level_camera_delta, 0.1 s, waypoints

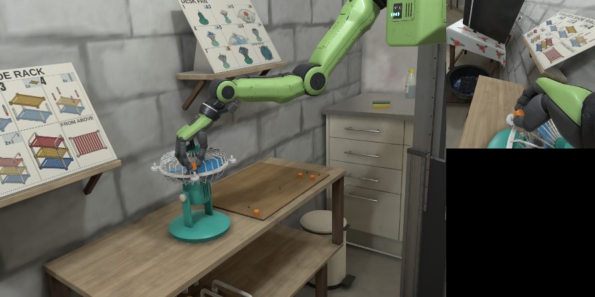R -109 348 1086, -2 100 -1, -94 -2 -33, 10, tips 15 35 124, 23 59 125, 7 60 125, -10 43 56. Base. Camera 613, -2 27 96, 100 7 0

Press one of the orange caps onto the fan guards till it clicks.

R500500501500500500490t501512496i499494498m500493497r500498501 B500500500
